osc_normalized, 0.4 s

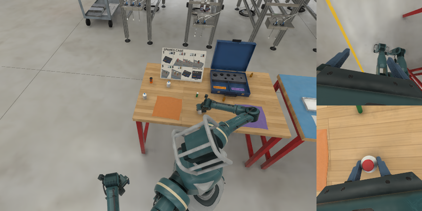R 267 -544 45, 28 -33 -90, -77 -64 0, 43. L 289 352 216, 0 0 -100, 0 -100 0, 110. Base. Camera -22 405 1272, 39 -48 -79, -78 -62 0

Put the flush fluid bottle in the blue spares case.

[0.000, 0.000, 0.031, 0.000, 0.000, 0.000, 0.34, 0.000, 0.000, 0.000, 0.000, 0.000, 0.000, -1.00, 0.000, 0.000, 0.000]
